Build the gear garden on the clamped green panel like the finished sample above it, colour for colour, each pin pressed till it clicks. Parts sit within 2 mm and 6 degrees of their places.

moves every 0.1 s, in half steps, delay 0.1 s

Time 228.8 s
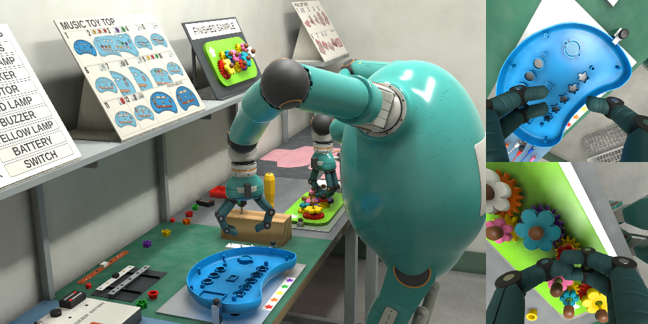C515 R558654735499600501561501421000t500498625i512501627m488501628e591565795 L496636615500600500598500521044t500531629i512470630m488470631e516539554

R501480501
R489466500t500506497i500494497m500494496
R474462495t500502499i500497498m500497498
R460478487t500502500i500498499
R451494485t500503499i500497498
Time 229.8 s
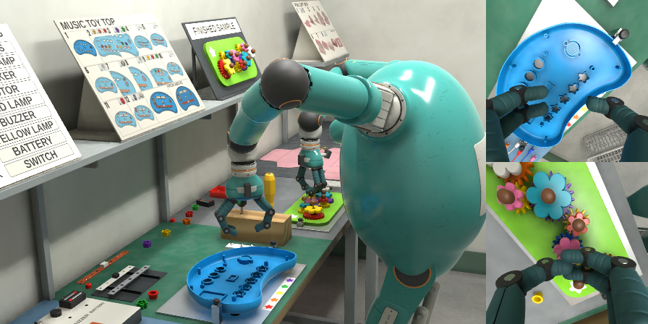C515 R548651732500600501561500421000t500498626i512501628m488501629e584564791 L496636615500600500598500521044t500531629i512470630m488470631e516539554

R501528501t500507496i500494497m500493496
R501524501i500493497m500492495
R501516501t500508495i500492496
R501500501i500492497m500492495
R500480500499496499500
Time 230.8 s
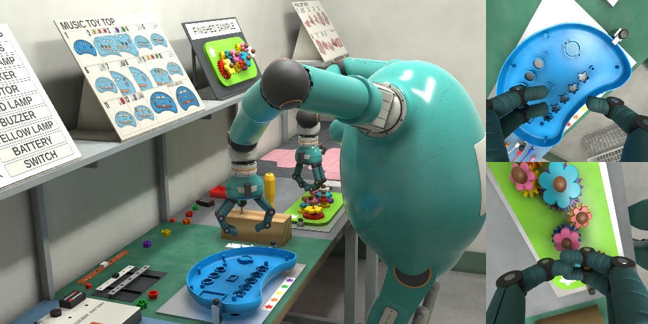C515 R545647729500600500580500439000t500498626i512501629m488501629e580561789 L496636615500600500598500521044t500531629i512470630m488470631e516539554

R485500475500454500500
R491500486500474500500t500503499
R498500496t500504498m500496497
hold
Rt500503499m500496498
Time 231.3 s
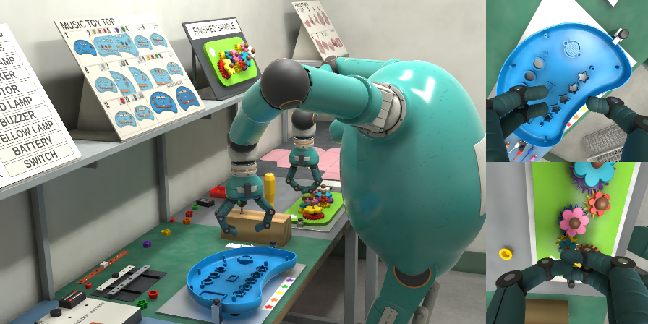C515 R542647723500600500596500472000t500498626i512501629m488501629e574561785 L496636615500600500598500521044t500531629i512470630m488470631e516539554

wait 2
Rt500502499i500497499m500497498
Ri500498499
R500504500
R499514499
R497526497
R499532499
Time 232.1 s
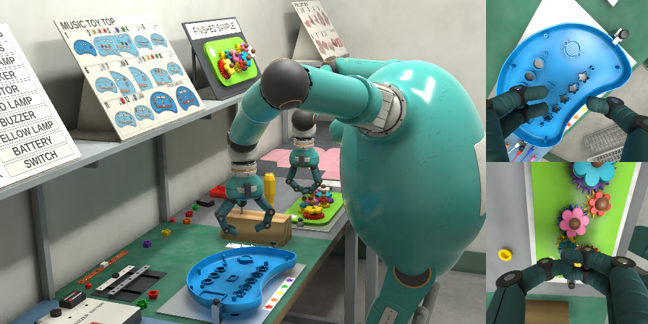C515 R542648723500600500596500471000t500498626i512501629m488501629e573562785 L496636615500600500598500521044t500531629i512470630m488470631e516539554

R500532500
R503530500t500503499i500497498
R501526499t500506497i500494497m500494496
R500522500t500507496i500493496m500493495
R500514500t500508496i500491496m500491495
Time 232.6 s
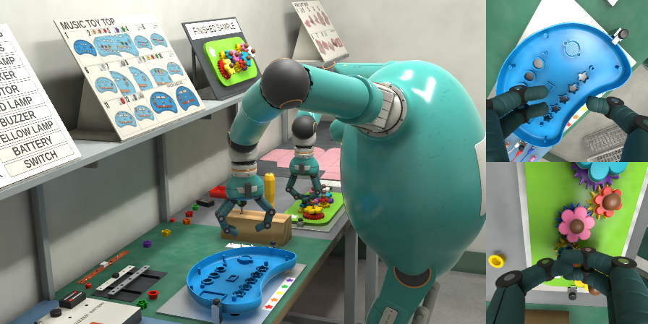C515 R542654723500600501596501471000t500498625i512501628m488501628e573566784 L496636615500600500598500521044t500531629i512470630m488470631e516539554

R501494501
R503476497
R508464486t500503499i500497498m500497498
R517466472t500499501i500501500m500499500
R525480455i500500499
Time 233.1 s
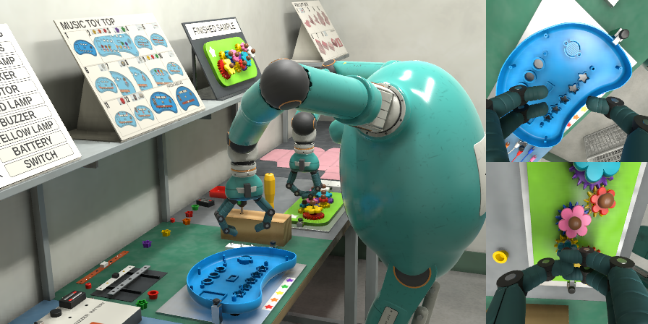C515 R543650722500600500596500471000t500499626i512500629m488500629e573564785 L496636615500600500598500521044t500531629i512470630m488470631e516540554

R525496449t500502499i500497498m500497498
R516512465t500504498i500496497m500496497
R508524486
R503530497i500497498
R501532501t500503499m500497498
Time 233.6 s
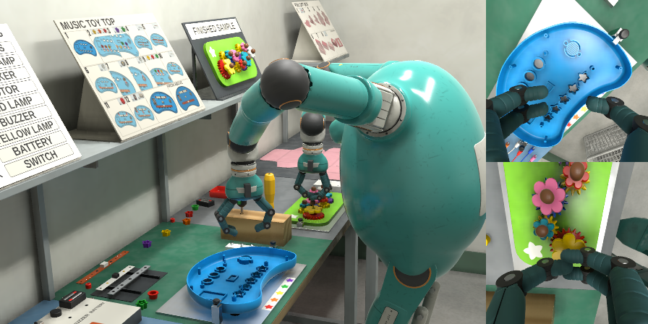C515 R547650713500600501596500471000t500498626i512501629m488501629e567566780 L496636615500600500598500521044t500531629i512470630m488470631e516539554

R500532503t500504499i500496498m500496498
R501530501t500506497i500494496m500495497e497514497
R501524501m500494497
R501516501t500508496i500492496m500492496
R501498501
